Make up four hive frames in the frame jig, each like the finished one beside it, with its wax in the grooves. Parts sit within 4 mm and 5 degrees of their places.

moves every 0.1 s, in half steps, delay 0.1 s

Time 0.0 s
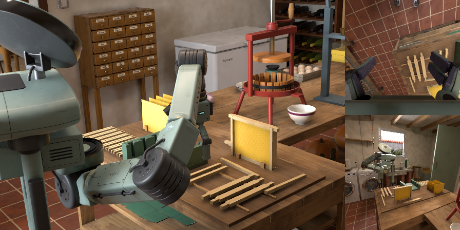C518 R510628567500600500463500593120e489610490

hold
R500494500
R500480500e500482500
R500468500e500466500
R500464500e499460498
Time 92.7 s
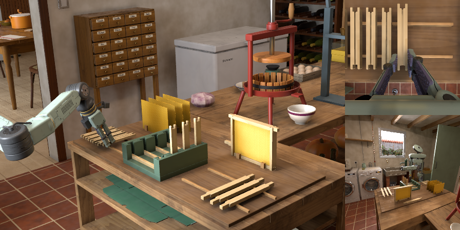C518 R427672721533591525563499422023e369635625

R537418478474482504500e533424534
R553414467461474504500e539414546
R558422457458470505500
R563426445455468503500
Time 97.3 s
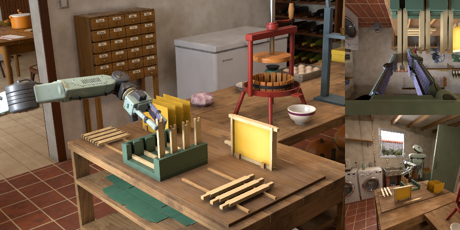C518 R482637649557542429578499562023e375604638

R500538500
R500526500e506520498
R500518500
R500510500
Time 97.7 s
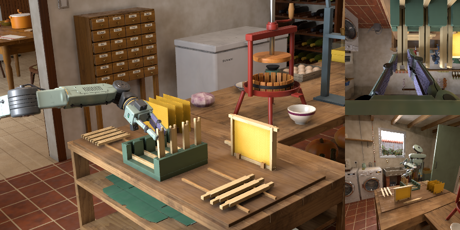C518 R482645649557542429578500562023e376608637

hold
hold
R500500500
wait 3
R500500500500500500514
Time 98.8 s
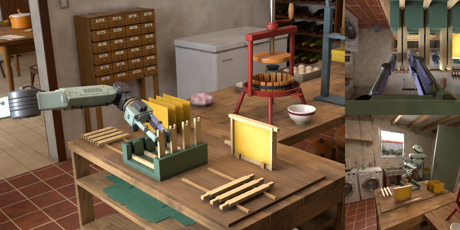C518 R482646649557542429578500562029e376609637

R502488499
R501472498
R499452498
R499434498
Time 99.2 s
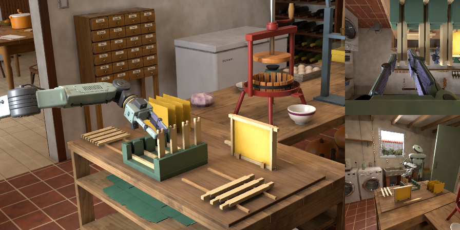C518 R482640649557542429578499562029e376606637

R500430500
R501434502
R500452500
R500470500
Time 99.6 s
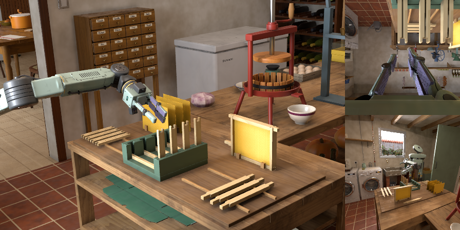C518 R482627649557542429578499562029e374600639

hold
R502498499
hold
R500500500
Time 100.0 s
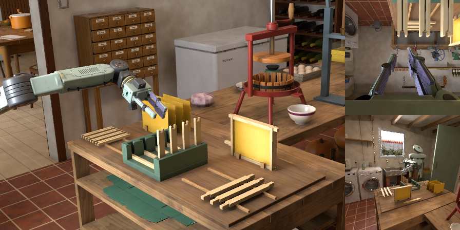C518 R482625649557542429578499562029e374599639

hold
B502497499
B505493497
B508488496
B511484494
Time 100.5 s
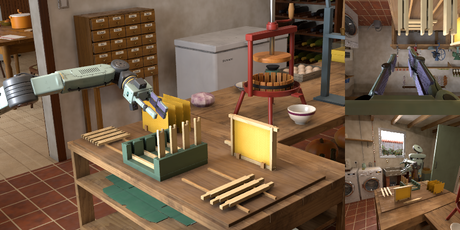C518 R483625646556542429578499562029e375599638

B513480493
B515477492
B518473490
B520469489
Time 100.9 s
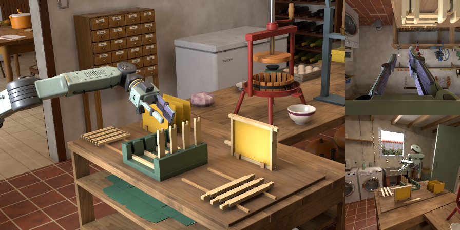C518 R491625631555542427580499560029e382599625

B522466488
B524464487
B526461486
B526460486
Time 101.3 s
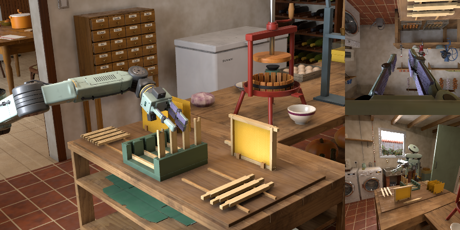C518 R500625611552542426582499557029e390599611

B528458485
B528457484
B529455483
B529455484
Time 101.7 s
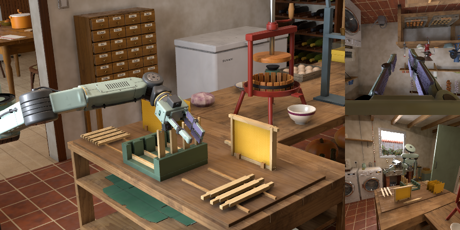C518 R512625580548542423585500553029e404599583

B529456484
B530455484
B528457484
B528457485
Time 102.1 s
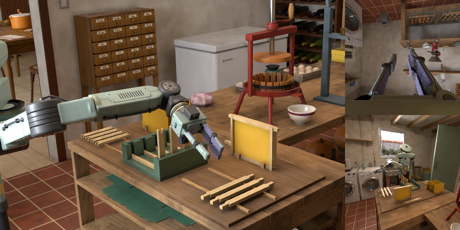C518 R523625551544542421587500549029e414599560

B527460486
B526461486
B524463486
B522466488
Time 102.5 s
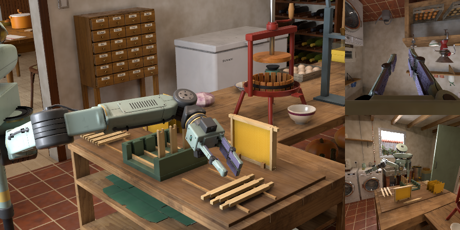C518 R530625528541542419589500545029e421599543

B520469489
B518473490
B516477491
B513480493
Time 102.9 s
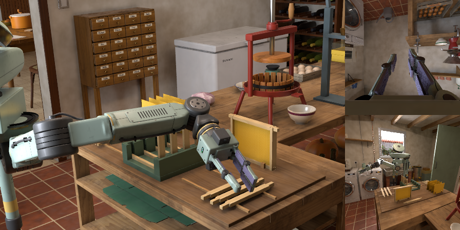C518 R535625506538542418591499542029e428599523

B511484494
B508488496
B505492497
hold
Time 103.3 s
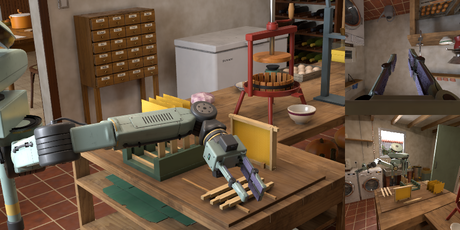C518 R537625498537542417591500541029e430599516

hold
hold
hold
hold
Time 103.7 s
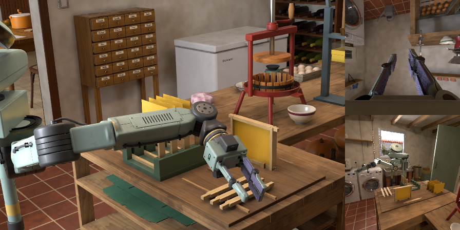C518 R537625498537542417591499541029e430599516

R500490500e502504499
R499482502502502499500e501508498
R490490507508504498500e504518493
R481504512514508498500e501520491
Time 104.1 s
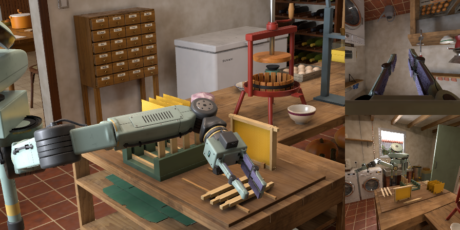C518 R536623499536544418592498540029e430601515

R475522520520512496500
R468538531524516495503
R458556546531520493500
R447570560537524491497
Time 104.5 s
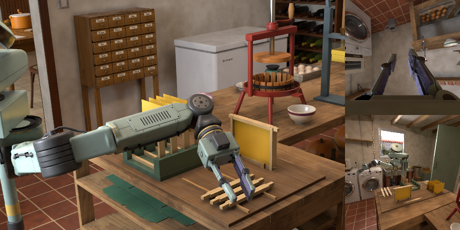C518 R529630505530557423595488528032e430606513

R439572575539526492500e493514490
R434568585539526492500e486488496
R432556592536524493500e485482498
R432546598536522493500e487484500
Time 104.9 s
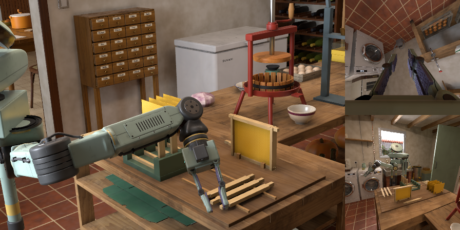C518 R516644523522574437597476506027e428606511

R434534606534520494500e490482501
R437524607530518495500e496476507
R437520609528518496500e504488507
R440516611528518496500e512504505
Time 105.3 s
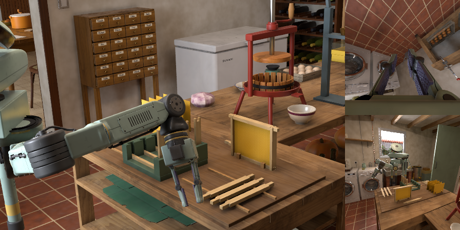C518 R504650543519584450595472489027e426603512

R440514612526516496500
R440510612524514497500
R444506611522514497500
R444504611522514497500
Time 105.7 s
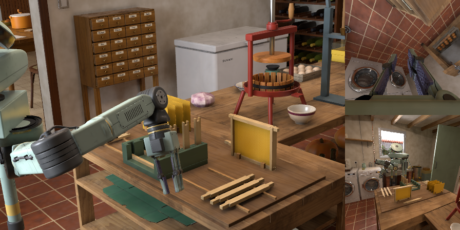C518 R490652570518592465591471472027e432603515

R442500612522512497500
R441498614522512497500
R439498615520512498500
R442498612518510497500
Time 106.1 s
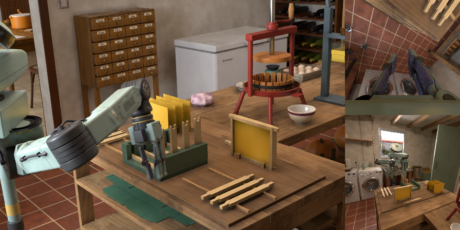C518 R478652594518595477588473460027e440601522

R440498612518510497500e548484554
R440500611518510499500e557498562
R440502612516510499500e558494572
R440500617516508497500
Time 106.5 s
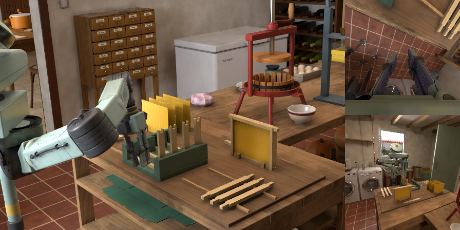C518 R465652617520597487584476450027e451598535

R440498617516508497500e557494596
R440496612516508497500e555502598
R443498607516508497500e548504602
R444498609516508497500e544510610
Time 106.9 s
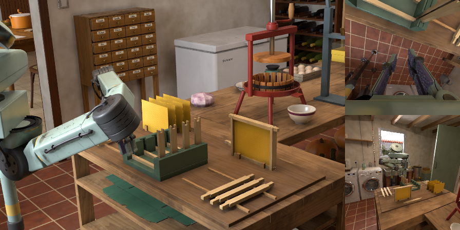C518 R454651639522597494580479444027e460596551

R445500613516508497500e531502616
R447500615514508498500e528514625
R445500615514508498500e518512626
R445504615516508497500e499498620
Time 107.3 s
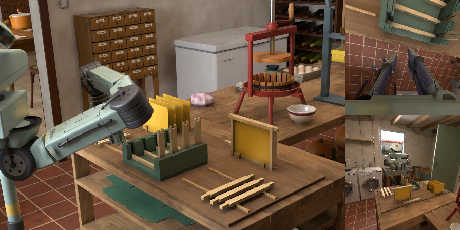C518 R442651663523597502576483437027e468597577

R447504613516508497500e489496614
R449504612516508497500e484504612
R452506617516508497500e478504611
R455508619516508497500e476528614
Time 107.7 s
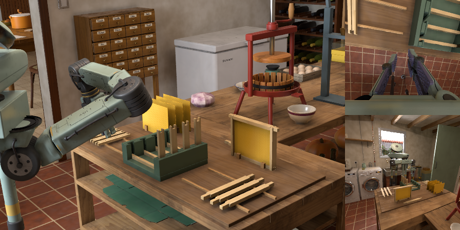C518 R430653690526596511571489430027e465598609

R457512620518508497500e473536609
R462518622517510495500e462522600
R471522618519510494500e457514586
R478528611520508496500
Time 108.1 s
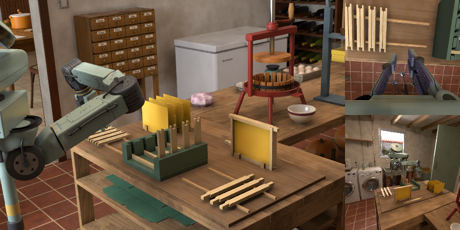C518 R422656716531593520565495424027e458603631

R485540588516506497500
R492546561511504496500
R497540530508502498500
R501532510
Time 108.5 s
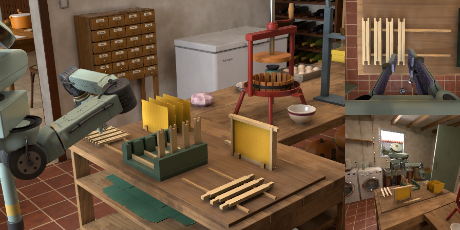C518 R420665730533591526562500422027e453608641

R504520501
R504510499
hold
hold
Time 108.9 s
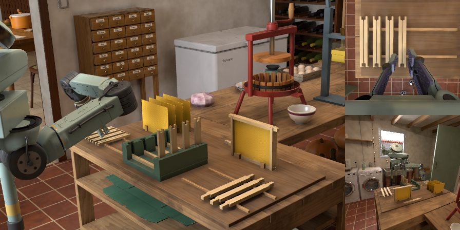C518 R420667730533591527562500422027e453610641

hold
R502512499
R502524499
R502538499
R500540500
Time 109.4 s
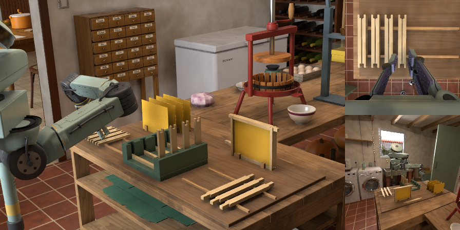C518 R420671730533591527562500422027e454612641

R500536500
R500524500
R500514500
hold
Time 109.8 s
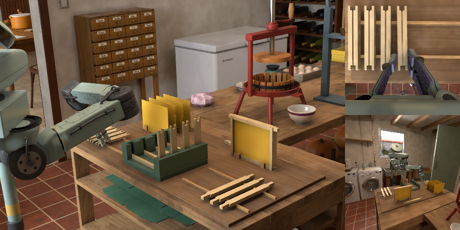C518 R420677730533591527562500422027e454614642

hold
R500500500500500500473
hold
hold
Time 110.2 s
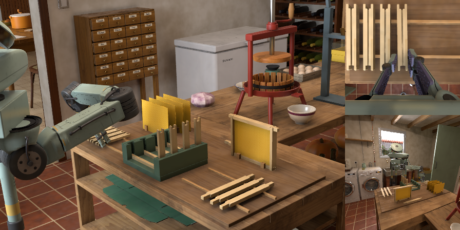C518 R420678730533591527562500422024e454614642

hold
hold
hold
hold
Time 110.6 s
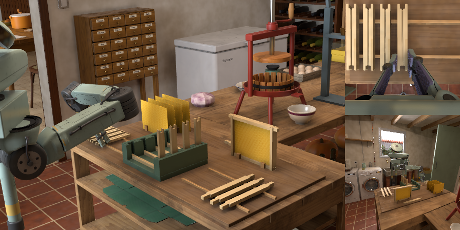C518 R420678730533591527562500422023e454614642

hold
R500488500
R502472499
R509452495500504506500
R519438488500510513500
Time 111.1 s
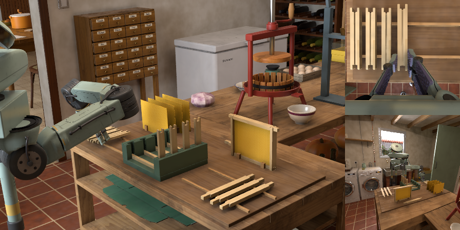C518 R421672729532591526561501421023e455612640

R537426478501518525500
R553420469504524534500
R567420465504530541500
R570430464503530543500
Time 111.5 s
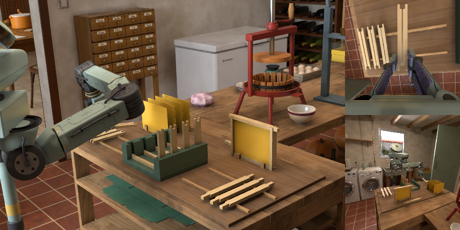C518 R429658724518595525549514414023e460610632

R569440466503530543500
R570444468505532542500
R567450473504530541500
R570452476504530541500e521526460
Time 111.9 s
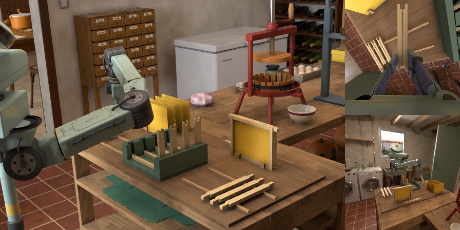C518 R446643716490596528517529406023e469613615

R573456480505530542500
R578458480505530542500
R577460478504530541500
R575464477504530541500
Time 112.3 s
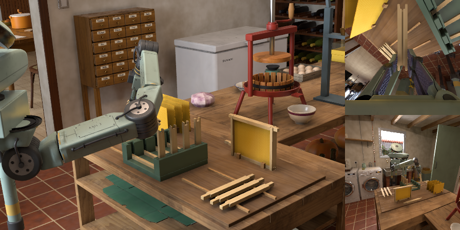C518 R462634711468588536486533407023e472618608

R571466480505530542500
R569466481505530542500
R558472484504530539500
R551476489504530539500
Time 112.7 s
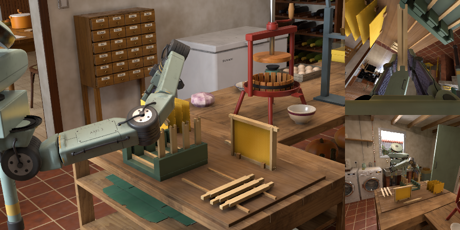C518 R477627707452574548456527414023e474622604

R542480493503526537500
R534482496504524534500
R527486498504524532500
R523492499503522530500
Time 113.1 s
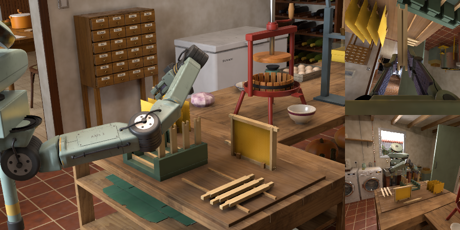C518 R484623706445558559435514425023e475626601

R521498500505522530500
R519506500504520528500
R513516500503516522500
R507526502501512516500e502540485
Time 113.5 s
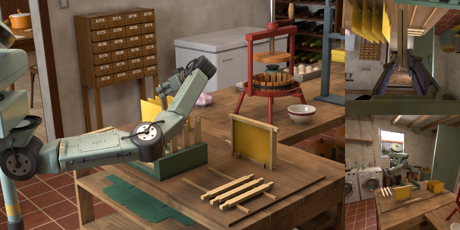C518 R488624706444545569423502436023e476633596

R504530501e500538492
R502526499e499526496
R498516501500500500500e500508494
R500508500e501500498
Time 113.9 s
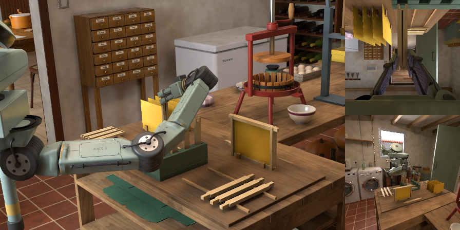C518 R489629706444543571421499438023e476639594

hold
R500500500
hold
hold
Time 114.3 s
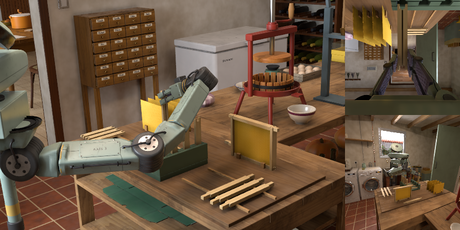C518 R489629706444543571421499438023e476639594

hold
R500504500501500502500
R499506502
R499508502
R500510500
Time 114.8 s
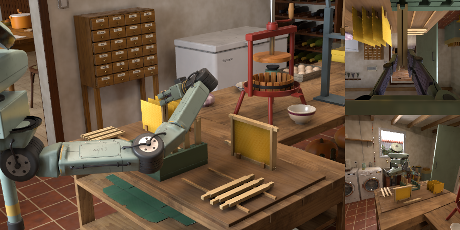C518 R489630706444542571421499438023e476640594

R500510500
R500508500
R500506500
R499508498500500500500
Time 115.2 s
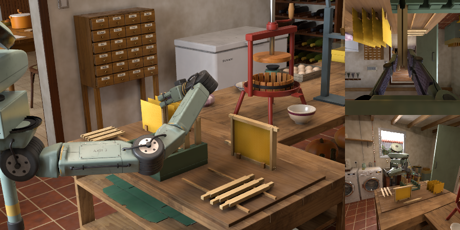C518 R489632706444542571421499438023e476641594

hold
hold
hold
R500510500
R500522500
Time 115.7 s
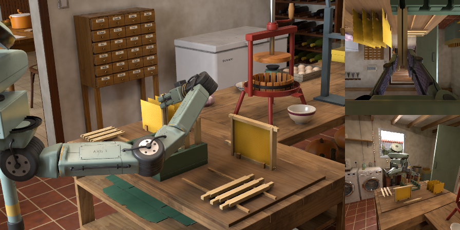C518 R489633706444542571421500438023e476642594

R500534500
R498540501
R498540501
R500538500
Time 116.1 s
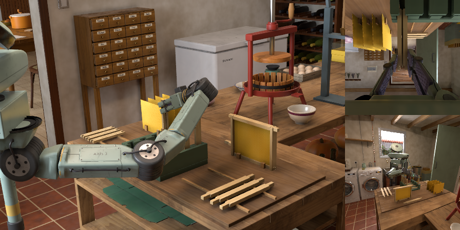C518 R489641706444542571421499438023e475647592

R500530500
R500518500
R500508500
R502504499
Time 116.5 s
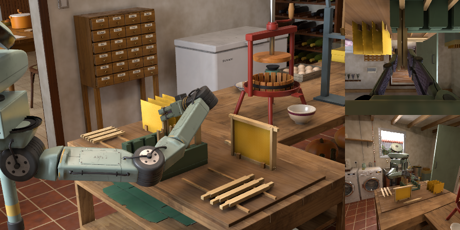C518 R489646706444542571421499438023e475649592

hold
hold
hold
R500500500500500500500
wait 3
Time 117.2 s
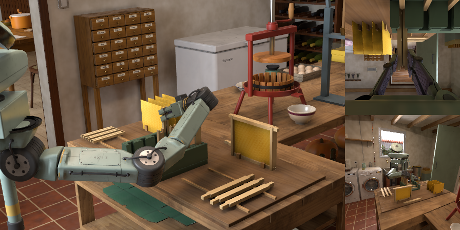C518 R489646706444541571421499438023e475649592

R500500500500500500515
R500500500500500500506
hold
hold
R500496500
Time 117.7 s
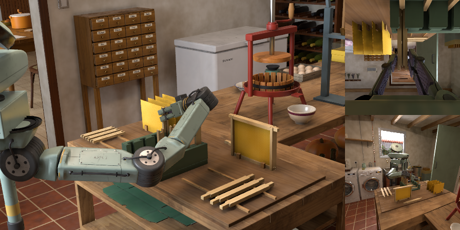C518 R489646706444542571421499438029e475649592

R501484502
R501468502
R500456500499500498500
R494454500499496496500
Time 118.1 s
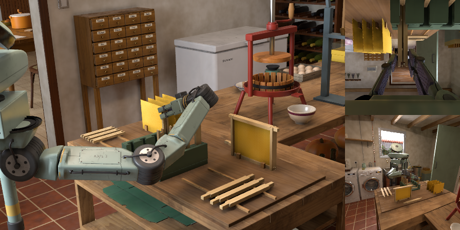C518 R489643706444542571421499438029e475647592

R486462502499492490500
R477478507498486480500
R466492511497480470500
R454504514495474464500
